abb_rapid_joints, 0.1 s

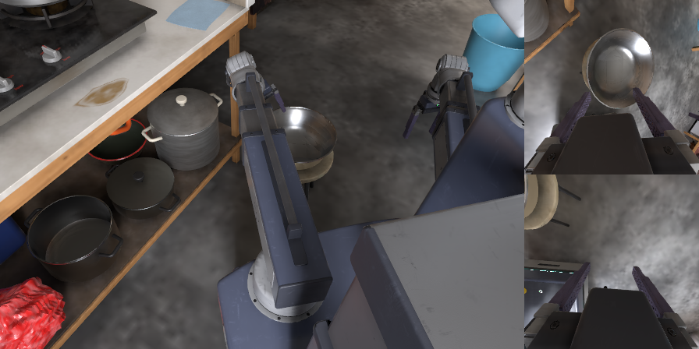R joints 28 15 73 0 -90 -28, 481 -400 328, 0 0 -100, 0 -100 0, 80. L joints -3 69 69 24 -81 10, 620 46 352, 14 -41 -90, 13 -90 43, 80. Torso joints 242. Camera -231 319 1155, 61 -19 -77, -24 -97 4
T_ROB_R: MoveAbsJ [28.0,15.1,73.3,0.0,-90.0,-28.0], vmax, fine, tool0;
T_ROB_R: g_MoveTo 80.0;
T_ROB_L: MoveAbsJ [-2.9,68.7,68.8,24.0,-80.8,10.1], vmax, fine, tool0;
T_ROB_L: g_MoveTo 80.0;
Set_torso [241.9];

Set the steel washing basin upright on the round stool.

T_ROB_L: MoveAbsJ [-3.0,69.0,69.1,23.6,-80.8,10.3], vmax, fine, tool0;
Set_torso [246.9];
